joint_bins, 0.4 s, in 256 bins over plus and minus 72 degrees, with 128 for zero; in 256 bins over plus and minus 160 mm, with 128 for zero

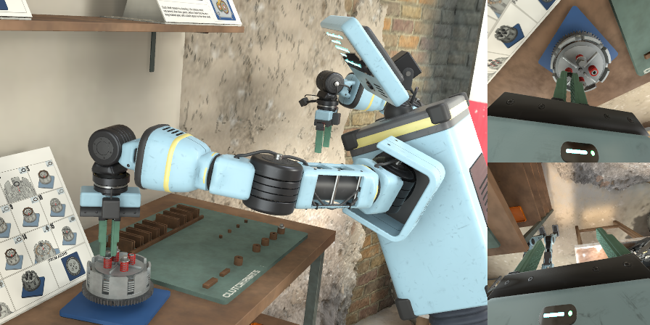R joints 136 70 -89 115 -75 105 -139, 417 -359 191, 0 0 -100, 11 -99 0, 100. L joints 136 70 -106 62 -85 95 -59, 495 631 126, 1 0 -100, -77 -64 0, 9. Torso joints 411. Base. Camera -226 1566 602, 42 -88 -24, -89 -45 9

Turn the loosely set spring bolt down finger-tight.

131 128 126 128 129 128 128 232 131 128 124 128 129 128 46 0 126 128 128 128
